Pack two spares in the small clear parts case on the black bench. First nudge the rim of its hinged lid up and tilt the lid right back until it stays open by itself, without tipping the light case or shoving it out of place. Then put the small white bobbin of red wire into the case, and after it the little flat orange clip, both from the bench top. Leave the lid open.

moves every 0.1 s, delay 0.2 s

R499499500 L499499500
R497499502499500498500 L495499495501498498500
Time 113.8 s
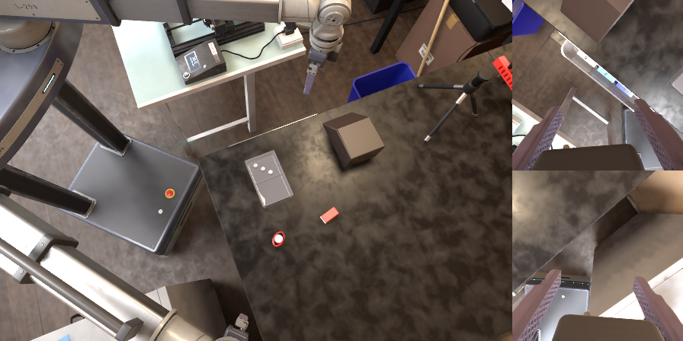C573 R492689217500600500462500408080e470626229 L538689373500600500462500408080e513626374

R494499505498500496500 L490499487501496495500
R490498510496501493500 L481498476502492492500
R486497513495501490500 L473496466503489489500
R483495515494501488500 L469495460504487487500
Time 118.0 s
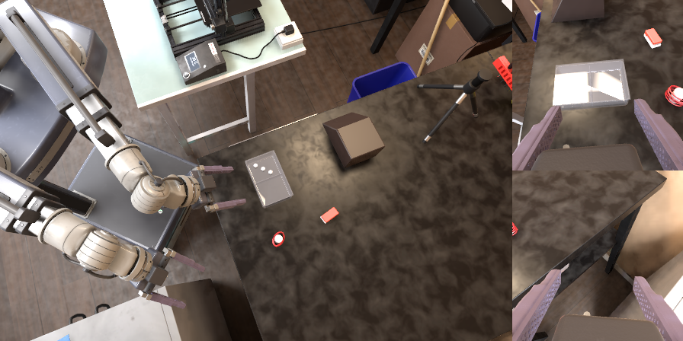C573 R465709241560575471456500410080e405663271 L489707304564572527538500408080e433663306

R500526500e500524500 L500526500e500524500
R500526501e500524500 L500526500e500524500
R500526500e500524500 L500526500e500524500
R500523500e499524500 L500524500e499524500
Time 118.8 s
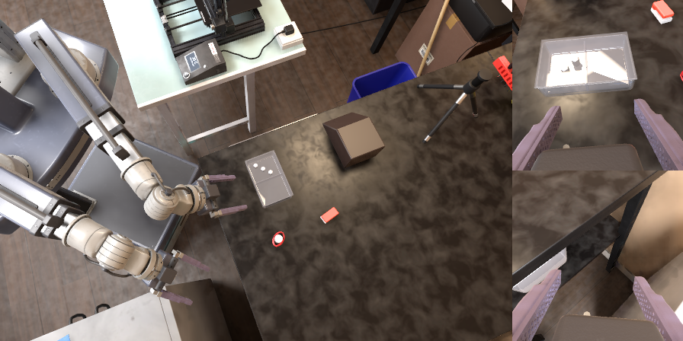C573 R465727241560574471456500410080e405681271 L489725304565571527538500408080e433681306

hold
hold
L503507505498500504500
L507514510496500509500
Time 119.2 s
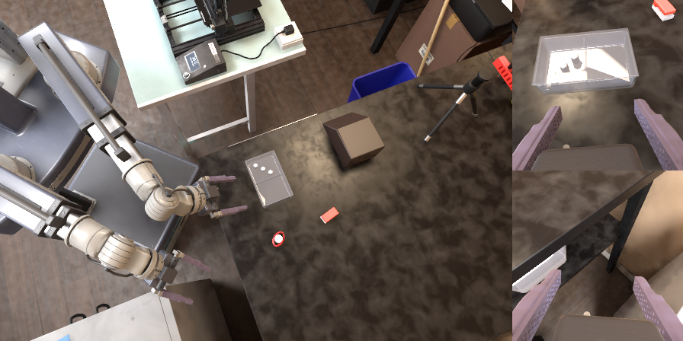C573 R465729241561574470456500410080e405682271 L489727304565571527538500408080e433682306

L509518514495500512500
L510517514495500512500
L511513511496500509500
L511508508498500506500
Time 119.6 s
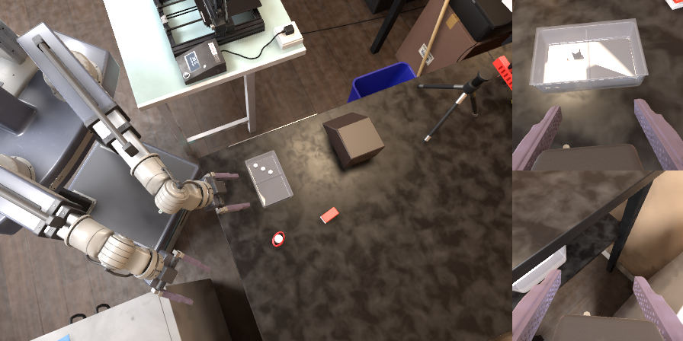C573 R465729241561574471456500410080e405682271 L492732308556579523538500408080e441682312

L510502505500500502500
L509497504501500498500
L507494503501500496500
L506494503501500495500
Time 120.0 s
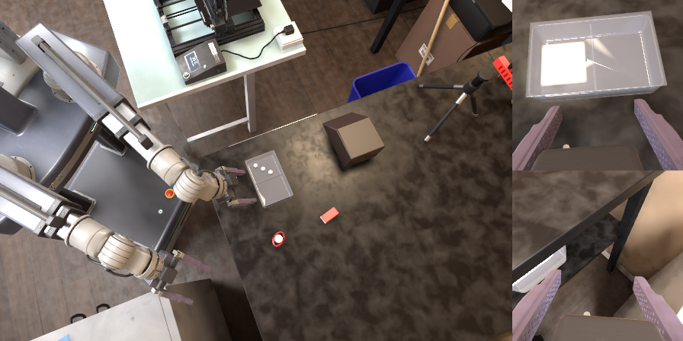C573 R465729241561574471456500410080e405682271 L496735311550584521538500408080e446682314

L506493503502500495500
L506493502502500495500
L505490502503500493500
L505487502503500491500
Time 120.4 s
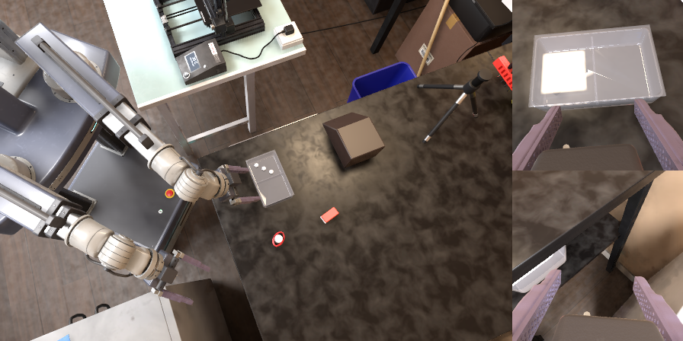C573 R465729241561574470456500410080e405682271 L499733312555581522538500408080e446682314

L506483503504500489500
L508481503505500488500
L509480504505500488500
L512480505504500489500
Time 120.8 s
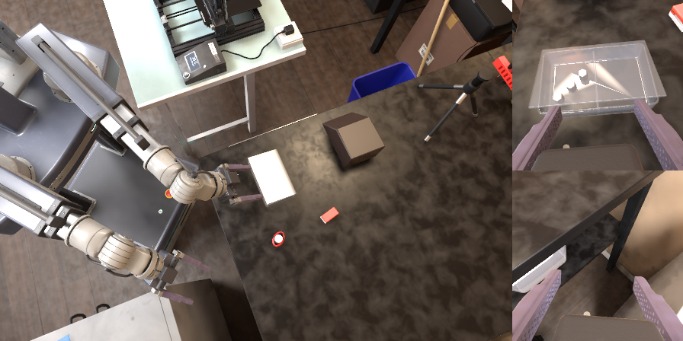C573 R465729241561574470456500410080e405682271 L501728313563573526538500408080e443682314

L518483508503500491500
L524487510503500493500
L529492512502500496500
L531495512501500497500
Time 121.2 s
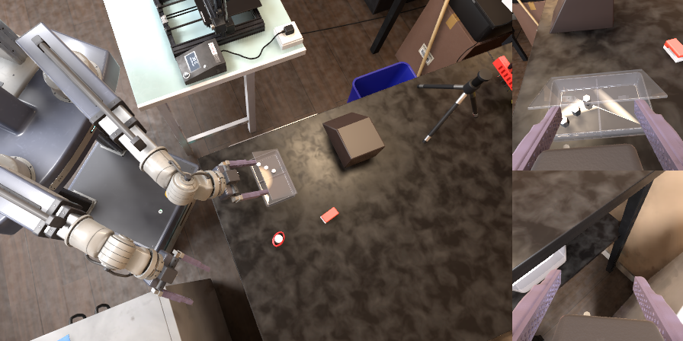C573 R465729241561574471456500410080e405682271 L507720315574560530538500408080e444682314

L530497512
L527498511
L522499509
L515499506
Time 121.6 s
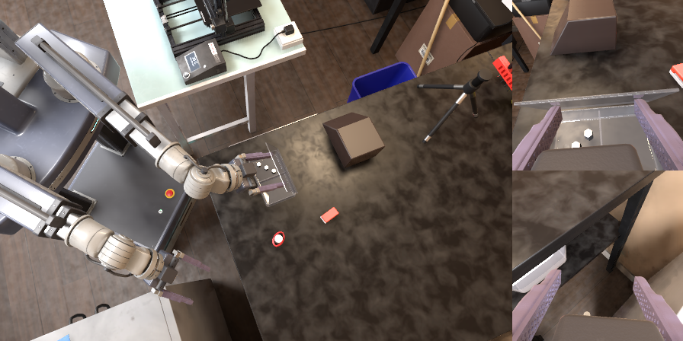C573 R465729241561574471456500410080e405682271 L519719320575558531538500408080e453682317

L508499504
hold
hold
hold
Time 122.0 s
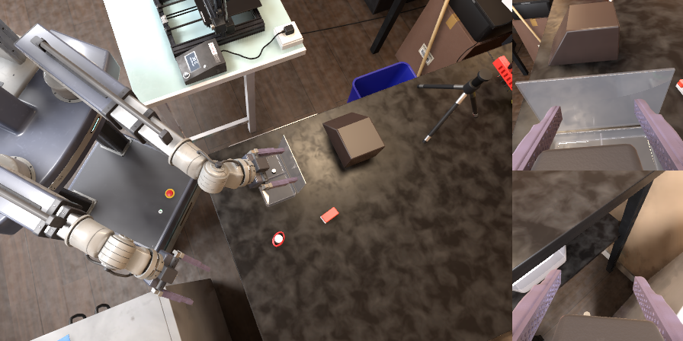C573 R465729241561574470456500410080e405682271 L524719323576558531538500408080e457682318

hold
L492501496500500501500
L483503492499501502500
L474505483499504503500
L472507477499509504480
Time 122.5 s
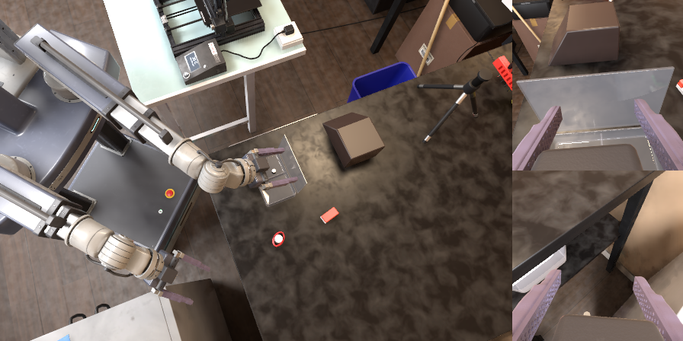C573 R465729241561574470456500410080e405682271 L523719322575558531538500408080e455682317

L478507471499514504500
L488506470499518504500
L494505468499520503500
L496505469499520503500
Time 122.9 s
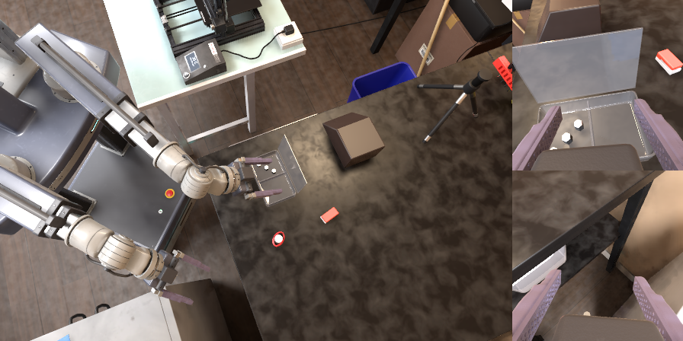C573 R465729241561574470456500410080e405682271 L514721313575562522528500404080e448682316

L496505469500520503500
L496505470500520503500
L495505470500520503500
L495504470500520503500
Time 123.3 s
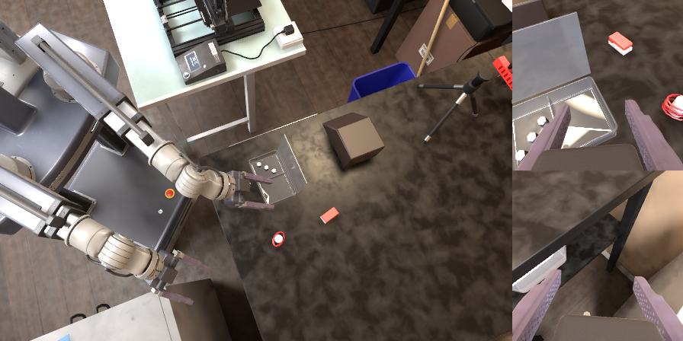C573 R465729241561574470456500410080e405682271 L512724299575566498497501400060e446682316

L496504469500520503500
L496504470500519503500
L496504472501518503500
L496503476501516502500
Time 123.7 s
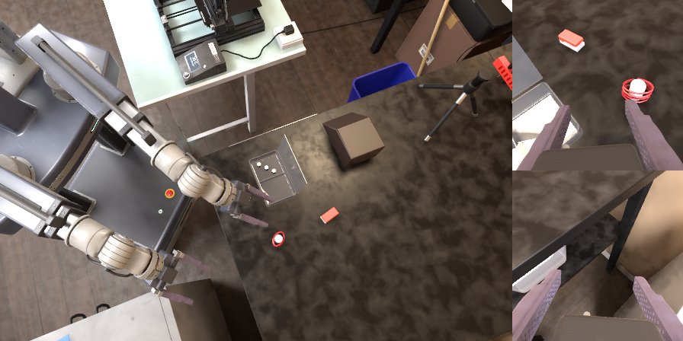C573 R465729241561574470456500410080e405682271 L510726286569569478470500405060e449682316

L498501485500510501500
L499500494500504500500
L500500500500501500500
hold
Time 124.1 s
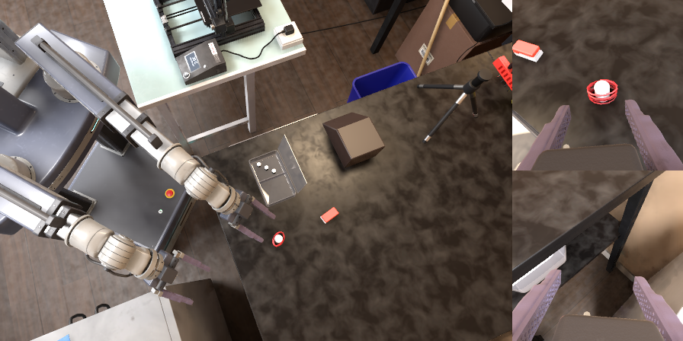C573 R465729241561574471456500410080e405682271 L509727278562571467453500412060e451682315

hold
L504502497501500502500
L509506493502500504500
L515509489503500506500
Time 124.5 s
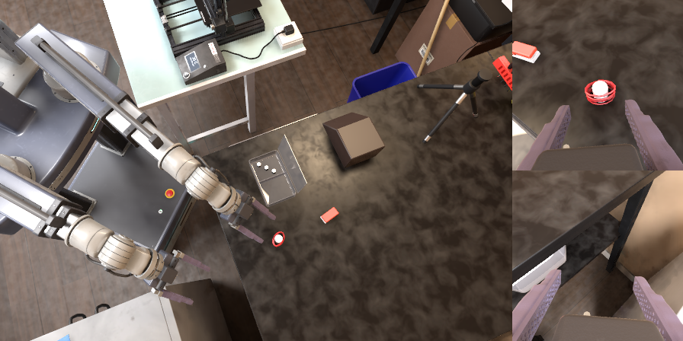C573 R465729241561574470456500410080e405682271 L509727278562571467453500412060e451682315

L518512488504500508500
L516514490505500509500
L511515493506500510500
L507513496505500509500
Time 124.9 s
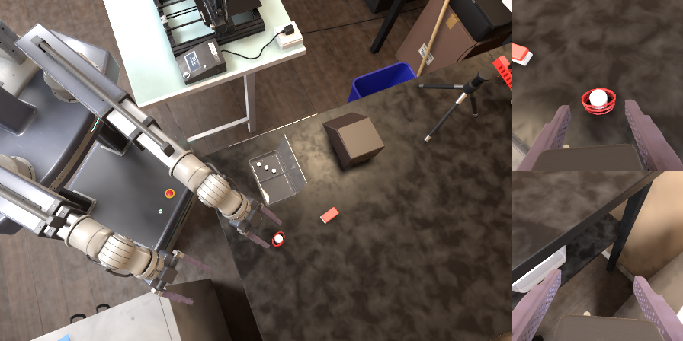C573 R465729241561574470456500410080e405682271 L515731275556577470453500412060e460682309

L504510498504500508500
L502506499
L500502500501500502500
hold
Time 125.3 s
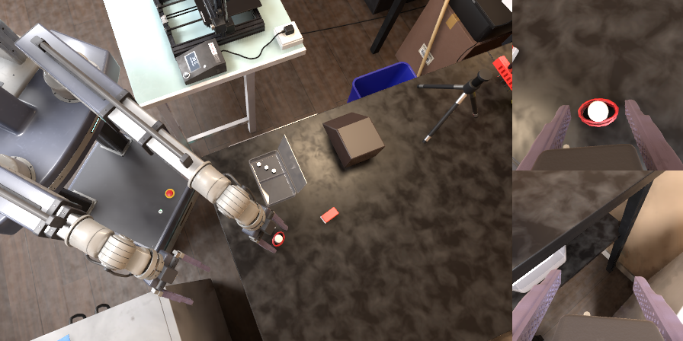C573 R465729241561574471456500410080e405682271 L518736272546585475453500412060e470682303

L500499501500500500480
hold
hold
L500499500
hold
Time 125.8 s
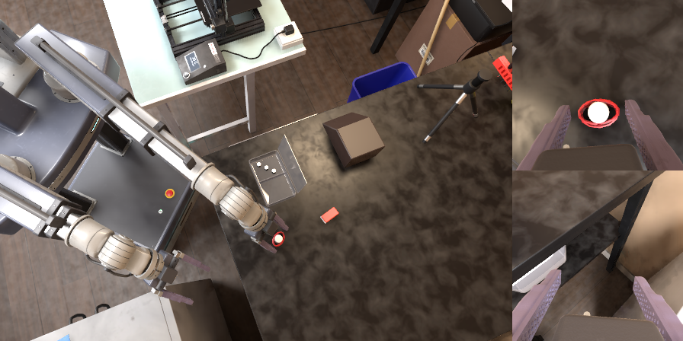C573 R465729241561574470456500410080e405682271 L518737273544587476453500412060e471682303

hold
hold
hold
L500499500500500500495
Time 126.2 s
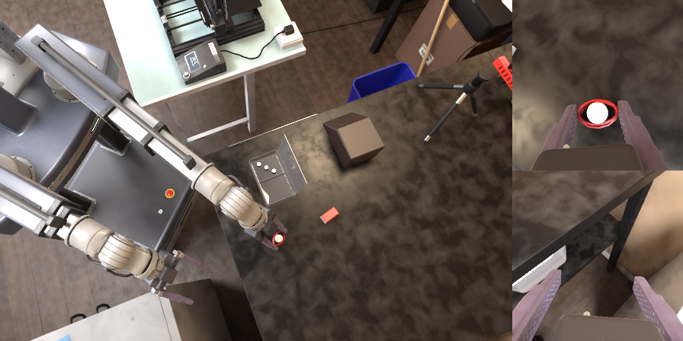C573 R465729241561574470456500410080e405682271 L519737272544587476453500412043e471682303

hold
hold
L500495500498500496500
L500489500496500492500
L499482501493500488500
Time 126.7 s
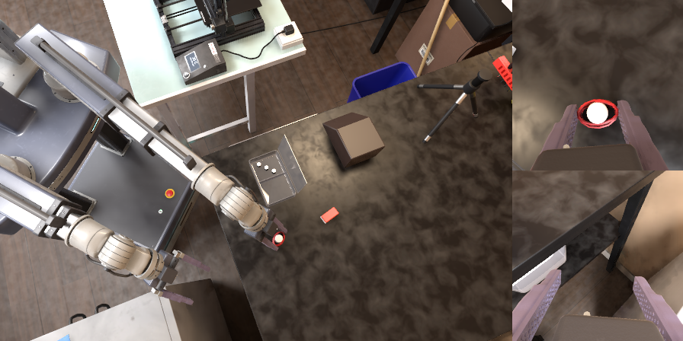C573 R465729241561574471456500410080e405682271 L519736272544586476453500412043e471682303

L499477502492501485500
L499476507492505485500
L500478514493509488500
L500485523495513493500
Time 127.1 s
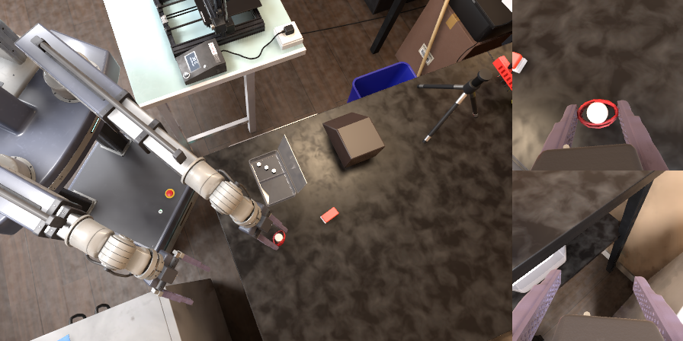C573 R465729241561574471456500410080e405682271 L519731273556577470452500412043e464682307

R500499501 L500493529497516497500
L500497531499518499500
L500499532500518500500
L500499532500518500500
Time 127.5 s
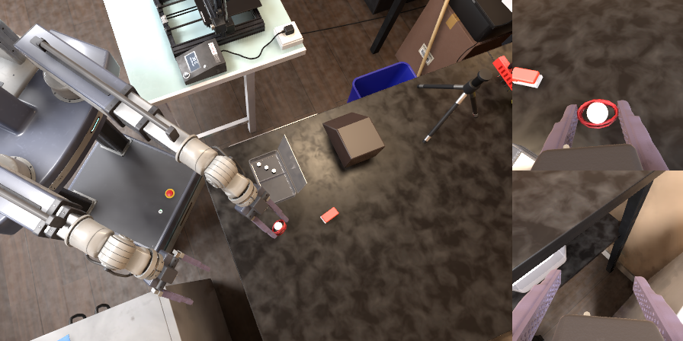C573 R465729241561574471456500410080e405682271 L518725281558568455438500421043e461682322

L500499531500518500500
L500499531500518499500
L500499530500518500500
L499499528500517500500
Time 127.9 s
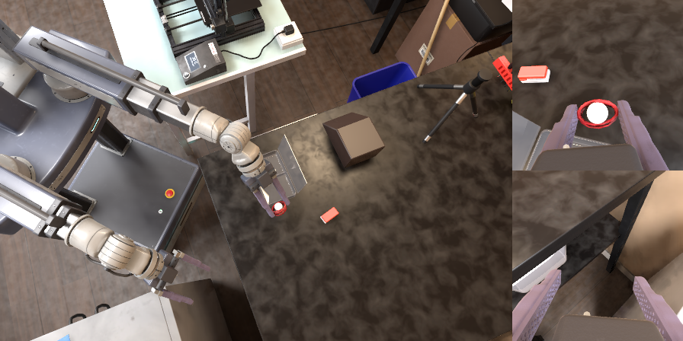C573 R465729241561574471456500410080e404682271 L518725293545568442421500439043e467682340

L500500524500514500500
L500500515500509500500
hold
hold
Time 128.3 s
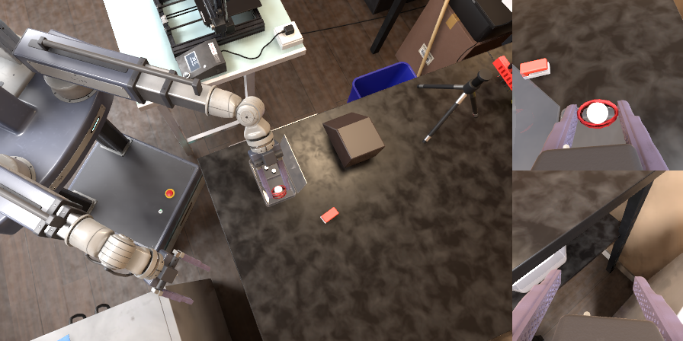C573 R465729242561574470456500410080e404682271 L518725305531567433409500459043e474682353

hold
L500506499504500501500
L500513498508500503500
L501520497513500504500
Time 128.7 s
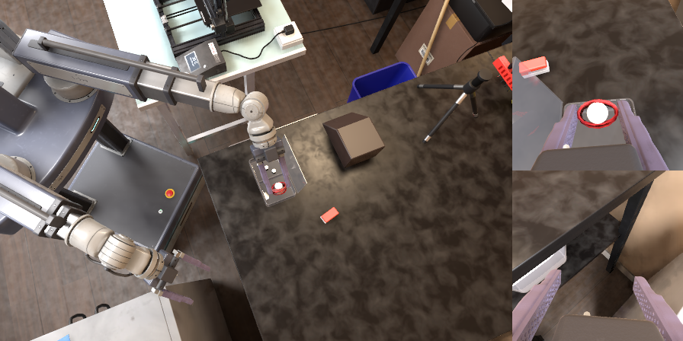C573 R465729241561574470456500410080e405682271 L518725306528568432408500462043e476682355

L501522498515500505500
L501519498514500505500
L500514499510500504514
L500507500506500502506
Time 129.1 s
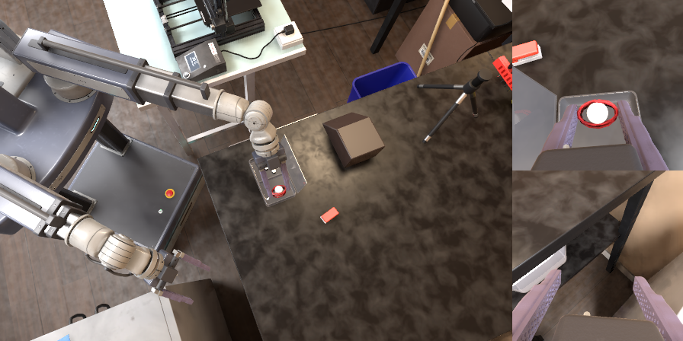C573 R465729241561574470456500410080e405682271 L518733305523580445408501462043e480682346

hold
L500500500
hold
hold
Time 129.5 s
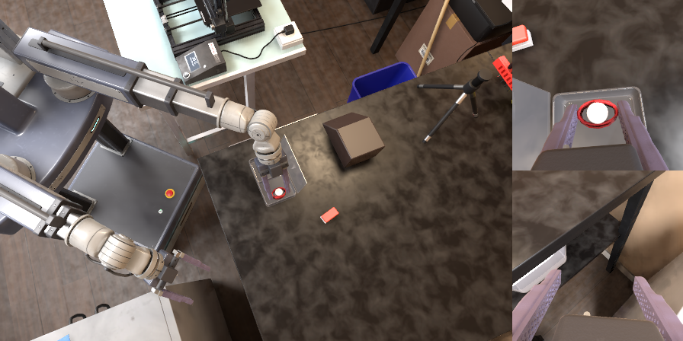C573 R465729241561574470456500410080e405682271 L518735305521585451408501462049e481682344

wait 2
R500497500 L499497500
R500492500e500493500 L499492500e500493501
R499486500e500487500 L500486500e500487500
R499484500e500485500 L500484500e501485500
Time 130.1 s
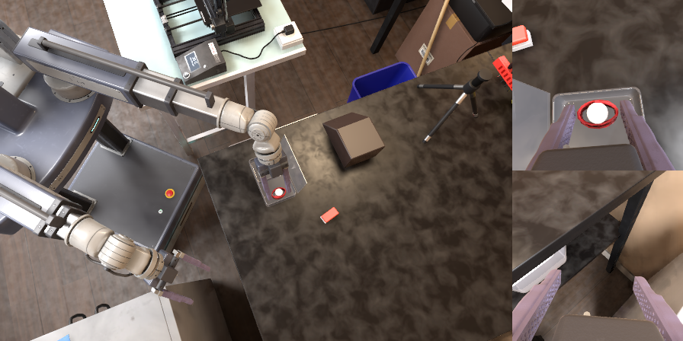C573 R465728241561574470456500410080e405682271 L518735305521585451408501462049e481682343

R500488500e500489500 L500488501e501489500
R500495500
hold
hold
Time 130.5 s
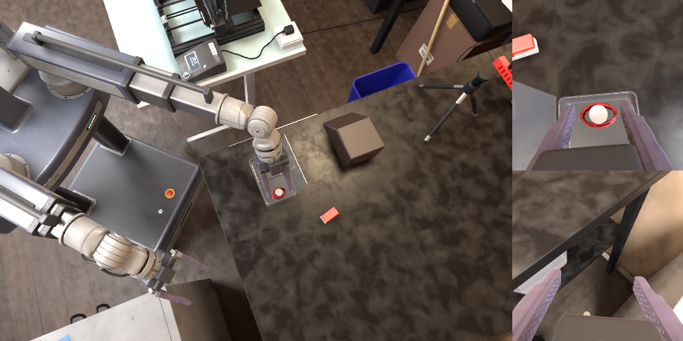C573 R465723241561574470456500410080e404677271 L518730305521585451408501462049e481677344

hold
L499495501496500499500
L497490504493500498515
L490488514491499497500
L483489526492499498500
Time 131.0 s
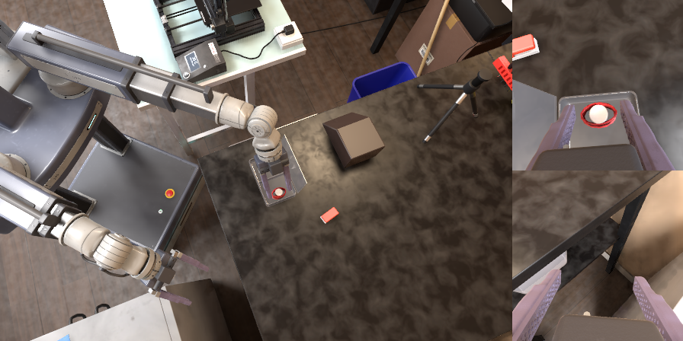C573 R465723241561574470456500410080e404677271 L518730305521584450408501462049e481677344

L480492538494498499500
L480494544496498499500
L481496547
L483497545498499499500
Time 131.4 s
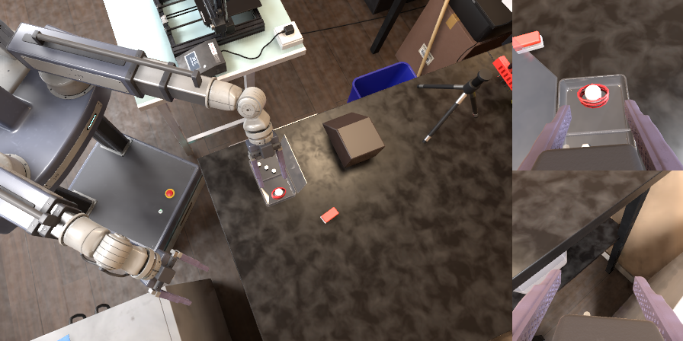C573 R465723241561574470456500410080e404677271 L512726314525578442408499460063e473677357

L488498538
L493498530499499500500
L501499524500499500500
L508500520501499500500
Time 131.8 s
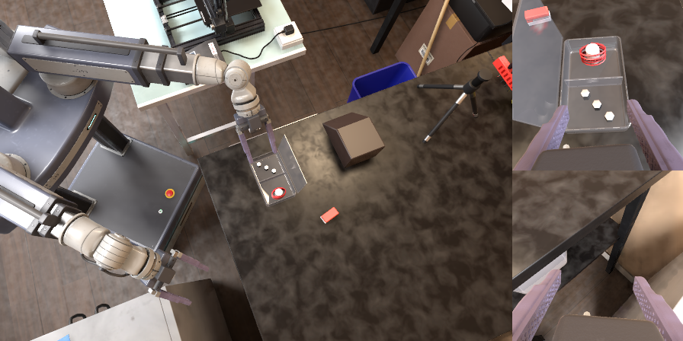C573 R465723241561574470456500410080e404677271 L505724333527575440409499459064e463677374

L518501518501498500500
L527502517502497500500
L536503518502496501500
L541503519502496501500
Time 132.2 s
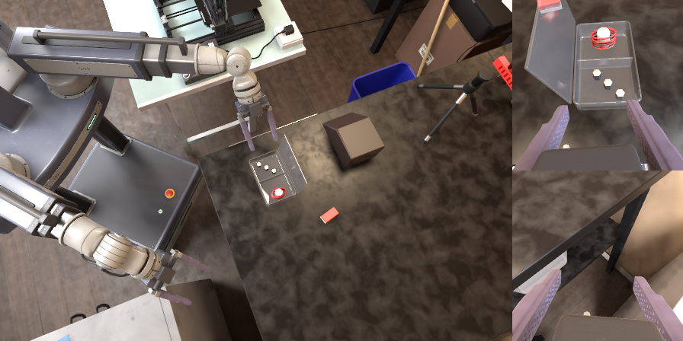C573 R465723241561574470456500410080e404677271 L508724341528576441410500457064e466677379

L537502516501497501500
L530501510501498500500
L524501501501498500500
L523500493
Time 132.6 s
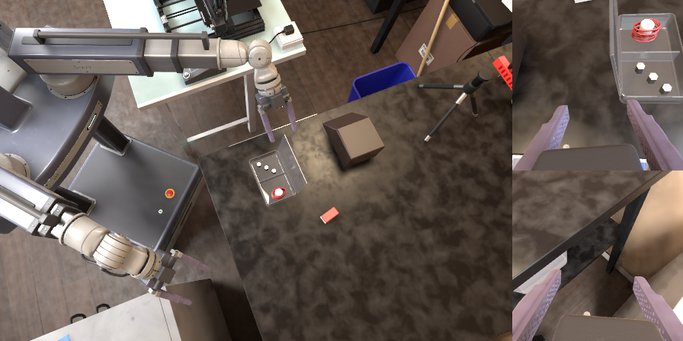C573 R465723241561574470456500410080e404677271 L524726349529577444412499453064e482677384

L527501482
L532501473501500500500
L535501463
L535501457501500501500
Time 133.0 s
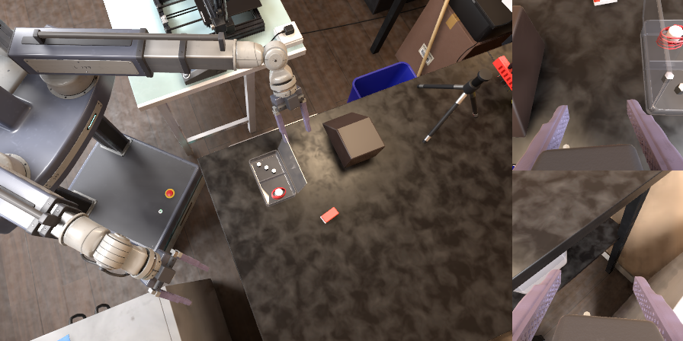C573 R465723241561574470456500410080e404677271 L533726346530578445413500451064e489677381

L533501453
L530501451501500500500
L527501449501500500500
L525501447501500500500
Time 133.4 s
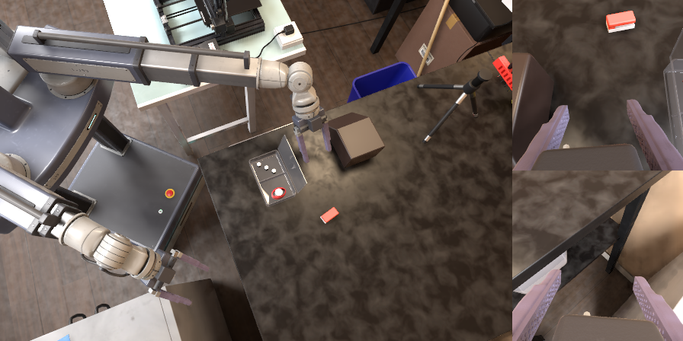C573 R465723241561574470456500410080e404677271 L548727330529579447413499451064e505677366

L523501448501500500500
L520501452501500500500
L516500462
L511500474500500500500
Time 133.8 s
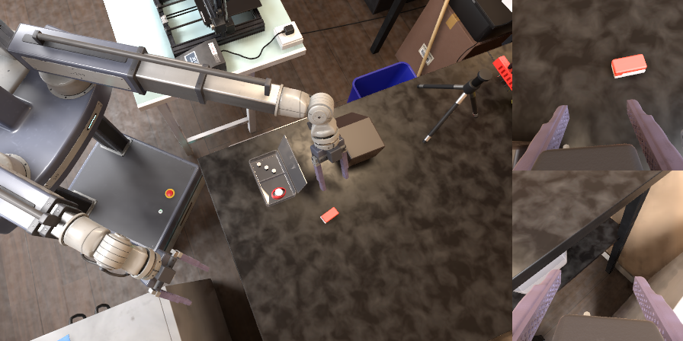C573 R465723241561574470456500410080e404677271 L560728307528581448412500452064e519677343

L505499487
hold
hold
hold
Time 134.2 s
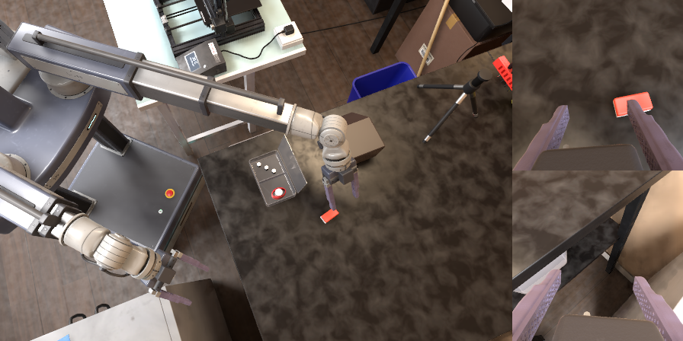C573 R465723241561574470456500410080e404677271 L564728298528581449413500452064e522677337

L499499500500500500500
L498500495501500501500
L496502487502500501500
L493504477504500502500
L490506470505500502500
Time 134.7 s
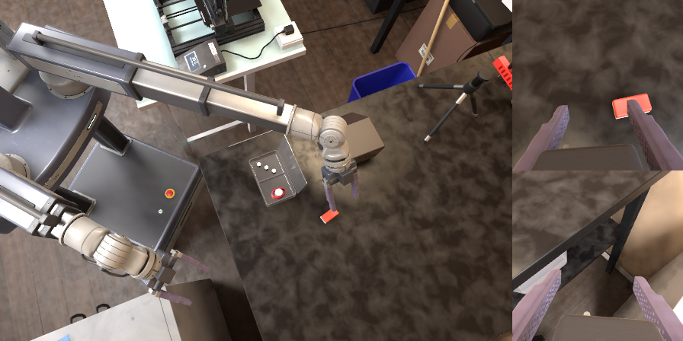C573 R465723241561574470456500410080e404677271 L563728296527582449413499452064e522677334

L488509473507500504500
L487512484510500505500
L488514497513500506500
L490514507515500507500
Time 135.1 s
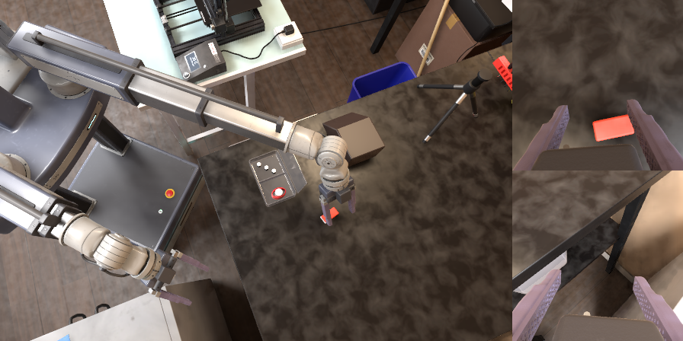C573 R465723241561574470456500410080e404677271 L560731287525586455413500452064e521677324

L492512512514500508500
L494509511512500507500
L496505508509500505500
hold
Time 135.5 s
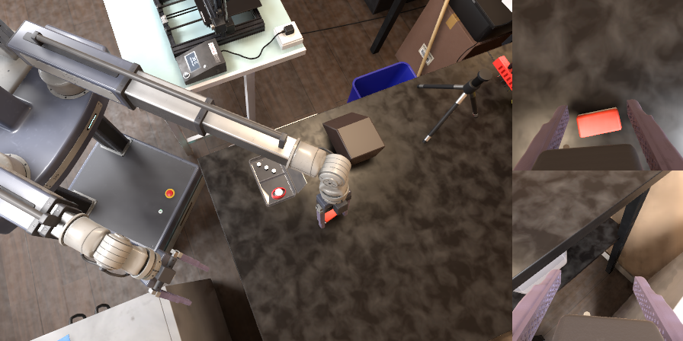C573 R465723241561574470456500410080e404677271 L556737288516595472413500451064e523677315

L499500501
hold
L500499500500500500479
hold
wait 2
